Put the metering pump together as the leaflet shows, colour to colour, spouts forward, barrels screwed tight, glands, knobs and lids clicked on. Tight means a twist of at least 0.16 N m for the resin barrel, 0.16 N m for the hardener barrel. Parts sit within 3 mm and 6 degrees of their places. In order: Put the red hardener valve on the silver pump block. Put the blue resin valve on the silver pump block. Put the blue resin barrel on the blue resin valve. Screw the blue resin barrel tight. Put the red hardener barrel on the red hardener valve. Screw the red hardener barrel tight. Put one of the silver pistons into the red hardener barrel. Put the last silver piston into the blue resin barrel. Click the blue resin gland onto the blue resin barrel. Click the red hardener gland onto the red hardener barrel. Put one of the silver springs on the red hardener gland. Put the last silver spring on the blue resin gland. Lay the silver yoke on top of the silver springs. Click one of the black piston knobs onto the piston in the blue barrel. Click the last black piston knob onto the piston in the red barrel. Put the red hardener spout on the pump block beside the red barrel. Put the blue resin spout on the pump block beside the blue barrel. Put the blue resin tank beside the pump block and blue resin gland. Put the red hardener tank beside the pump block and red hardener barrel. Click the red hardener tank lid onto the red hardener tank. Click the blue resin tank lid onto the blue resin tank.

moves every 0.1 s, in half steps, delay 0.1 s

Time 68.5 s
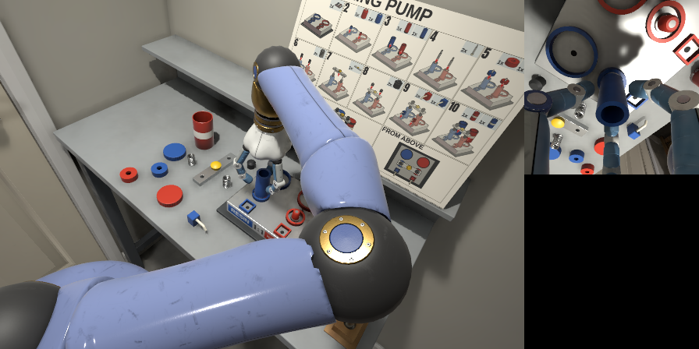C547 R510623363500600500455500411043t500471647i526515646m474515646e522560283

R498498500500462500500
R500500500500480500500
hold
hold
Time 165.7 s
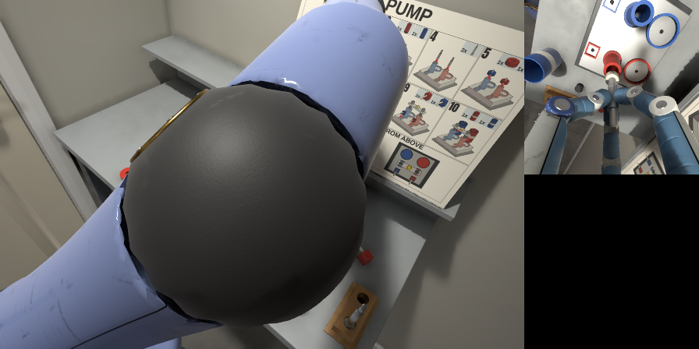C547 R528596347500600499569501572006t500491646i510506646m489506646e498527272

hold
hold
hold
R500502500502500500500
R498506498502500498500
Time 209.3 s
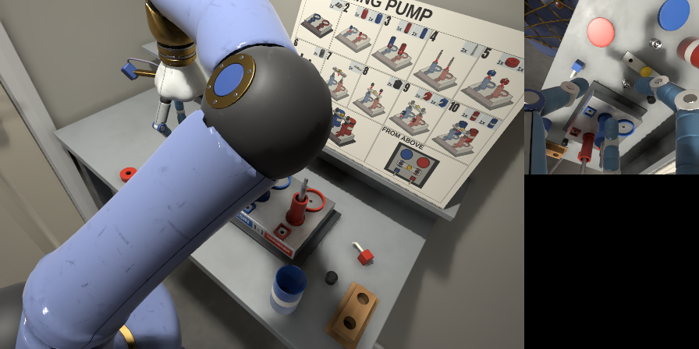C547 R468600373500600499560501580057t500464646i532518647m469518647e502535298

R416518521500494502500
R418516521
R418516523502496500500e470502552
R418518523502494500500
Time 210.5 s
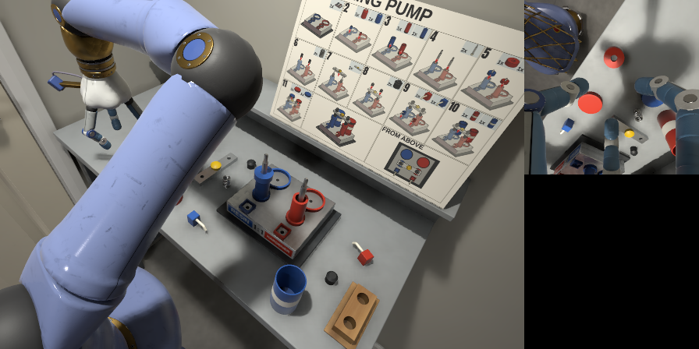C547 R431613382499600499553501585057t500464646i532518647m469518647e490544326

R502496500
R504486499504500501500
R512472500508502501500
R520456501510506501500
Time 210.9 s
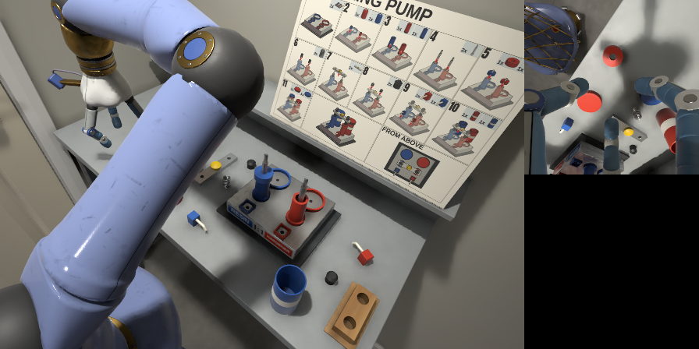C547 R432611382499600501554499584057t500464646i532518647m469518647e490543325

R526440500514508500500
R529428496518508499500
R532416490521508497500
R532410486521510495500e495446423
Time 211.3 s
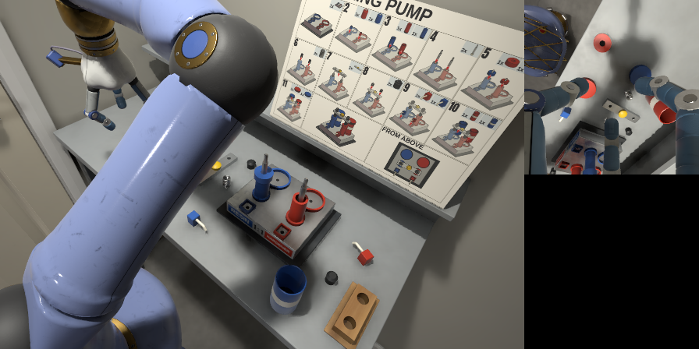C547 R438597382499599513558490581057t500464646i532518647m469518647e493536315

R529406480523510493500e482440413
R524406471524510487500e469438407
R517412466523510483500e455440407
R505424464519510480500e438442410
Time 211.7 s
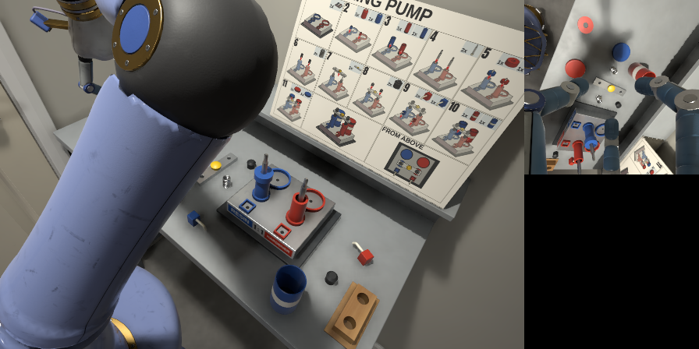C547 R444577377507595530563472573057t500464646i532518647m469518647e490524297

R495440463516508476500e421444418
R485460466510508473500e405450432
R477482475504504474500e398458449
R471496488497498481500e398468467
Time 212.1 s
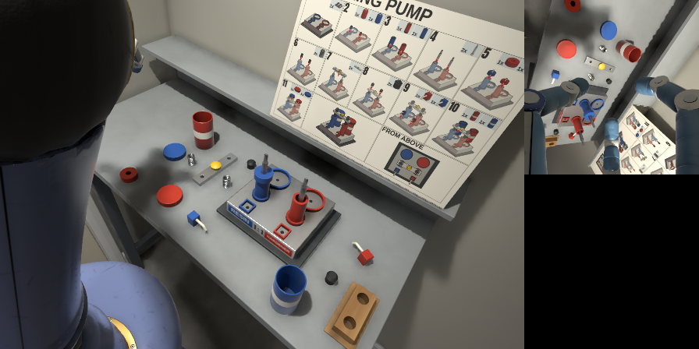C547 R443565370525588540560454565057t500464646i532518647m469518647e474513279

R466508499492492487500e401476484
R464524509487490492500e409484501
R466540515482490496500e417490519
R469554522480490499500
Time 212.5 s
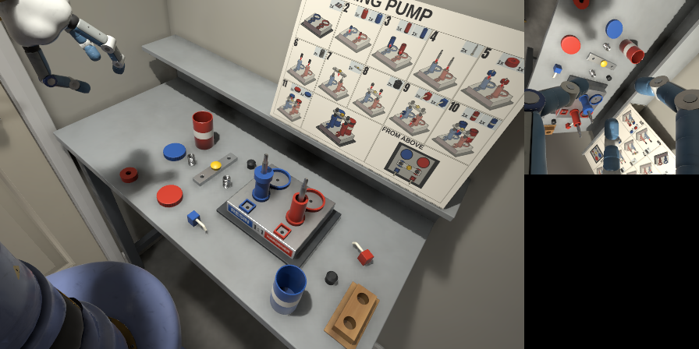C547 R436569370531588535552453572057t500464646i532518647m469518647e454507275

R474566525479490503500
R480576527479490505500
R486578526479492509500e459508561
R490580525478494513500
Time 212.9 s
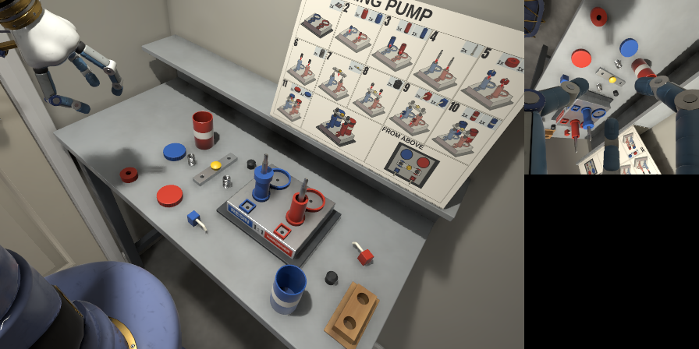C547 R430584375528593522547466582057t500464646i532518647m469518647e439507284

R497586524477494519500e494514572
R495580522481496520500
R498566516485498520500e513516554
R498558514489498519500
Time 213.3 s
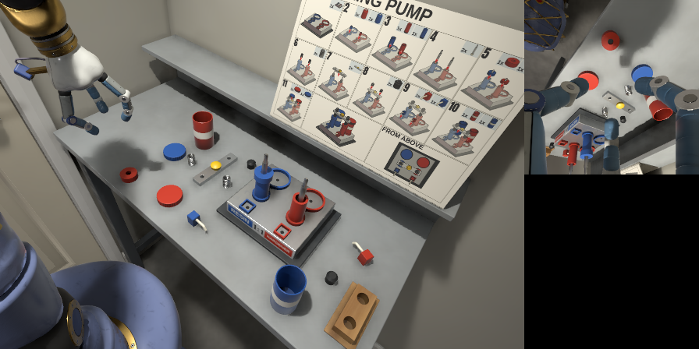C547 R429601379516598508547485587057t500464646i532518647m469518647e435510299

R500550512491500519500e518514541
R499540510492500517500
R501530506494500513500
R499522506497500510500e516508518
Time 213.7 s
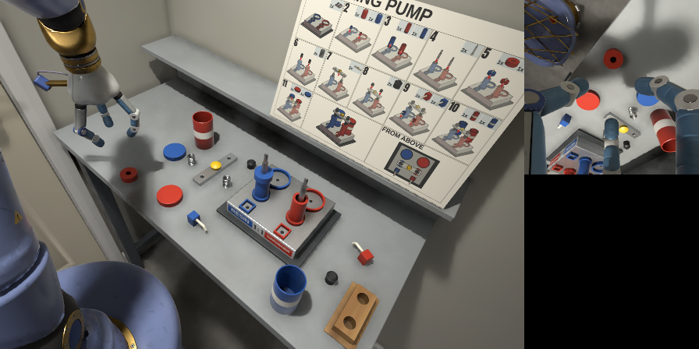C547 R428611382504600501548498588057t500464646i532518647m469518647e438514308

R499512504499500508500
R502506502
hold
hold
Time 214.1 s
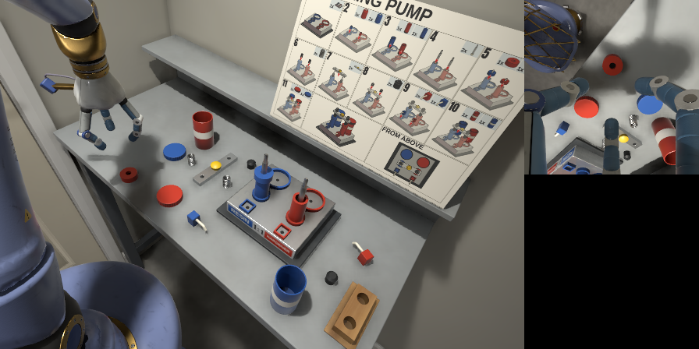C547 R428614382499600500548501588057t500464646i532518647m469518647e441515311

hold
R500504500
R500510500
R500520500
R502530500
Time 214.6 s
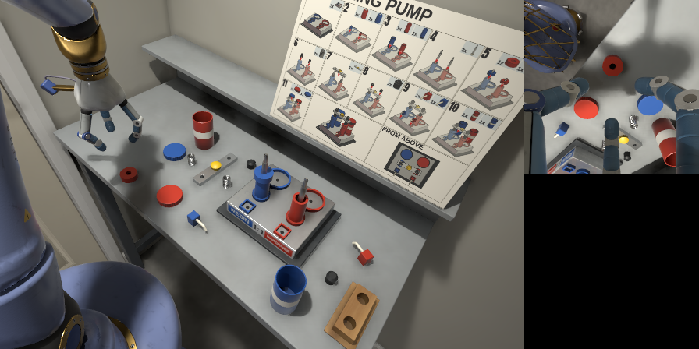C547 R428615382500600500548501588057t500464646i532518647m469518647e441515311

R500542500
R500552502
R500558502
R500562500
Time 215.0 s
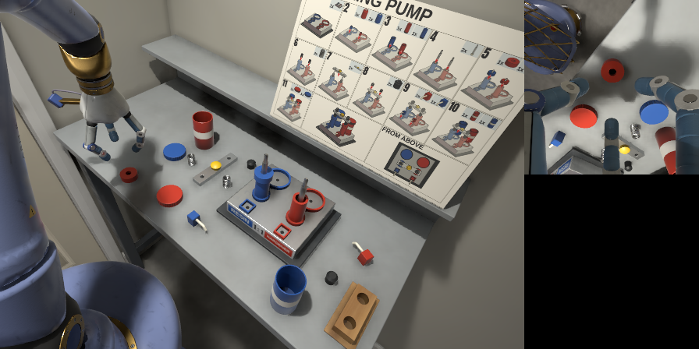C547 R428623383500600499548501588057t500464646i532518647m469518647e440517316

R500560498
R502556498
R502546498
R500536500
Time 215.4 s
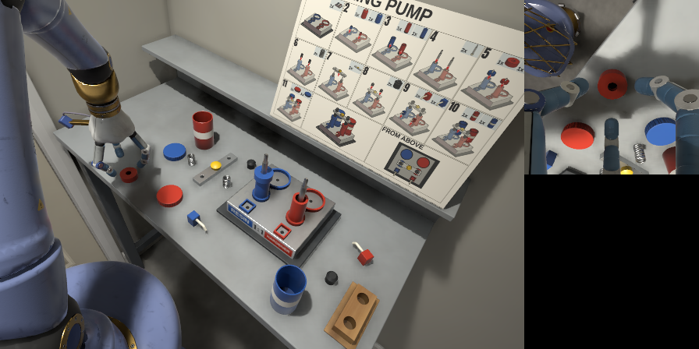C547 R428636383500600499548501588057t500464646i532518647m469518647e440521322

R500522502
R500514500
R500506500
hold
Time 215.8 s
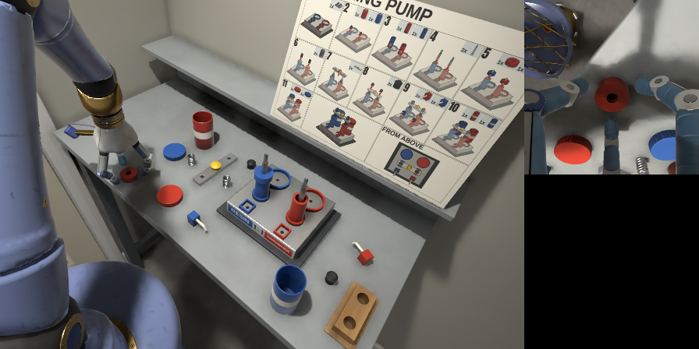C547 R428642383500600499548501588057t500464646i532518647m469518647e440523325

hold
R500502500
R500504500
R500506500
R500506500
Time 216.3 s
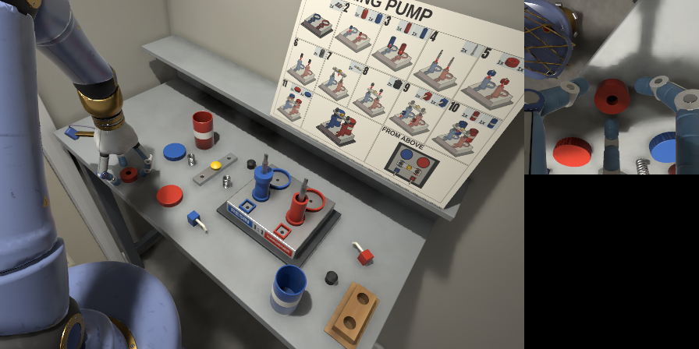C547 R428643383500600500548501588057t500464646i532518647m469518647e439524326

R500506498
R500504498
R500502500
R500502500
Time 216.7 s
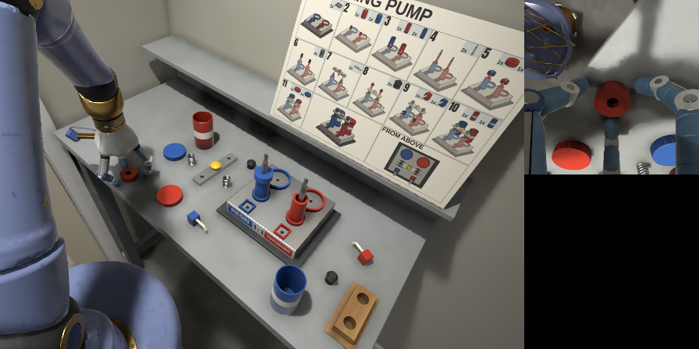C547 R428644383500600500548501588057t500464646i532518647m469518647e439524326

R500502500
hold
hold
Rt500502500i497498500m502499500
Rt500504500i495497500m504498500
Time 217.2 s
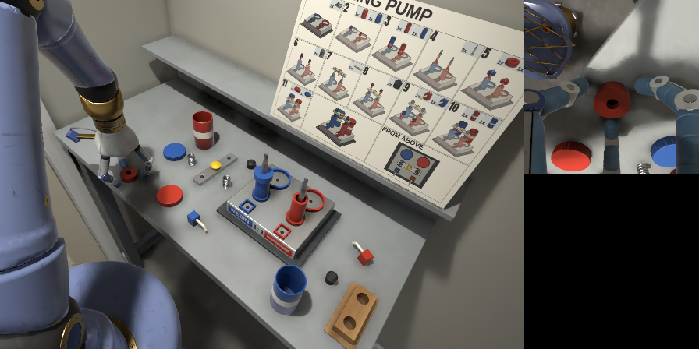C547 R428645383500600500548501588057t500464646i532518647m469518647e439524327

Rt500504500
Rt500504500i495497500m504498500
Rt500504500i495497500m504498500
Rt500504500i495497500m504497500
